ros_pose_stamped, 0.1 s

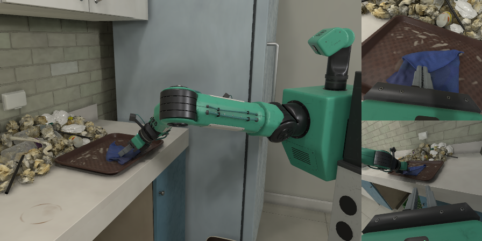R 473 322 104, 27 94 -23, 96 -27 0, 20. L 464 693 23, 47 63 -62, 80 -60 0, 3. Camera -737 995 481, 87 -41 -25, -43 -90 0
right_pose: {position: {x: 0.4731, y: 0.3219, z: 0.1044}, orientation: {x: -0.625, y: -0.472, z: -0.497, w: 0.374}}
right_gripper: {position: 0.0200}
left_pose: {position: {x: 0.4640, y: 0.6925, z: 0.0232}, orientation: {x: -0.805, y: -0.404, z: -0.388, w: 0.195}}
left_gripper: {position: 0.0028}

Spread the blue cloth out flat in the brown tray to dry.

right_pose: {position: {x: 0.4730, y: 0.3221, z: 0.1043}, orientation: {x: -0.625, y: -0.472, z: -0.497, w: 0.374}}
left_pose: {position: {x: 0.4638, y: 0.6930, z: 0.0225}, orientation: {x: -0.806, y: -0.404, z: -0.387, w: 0.195}}
left_gripper: {position: 0.0051}
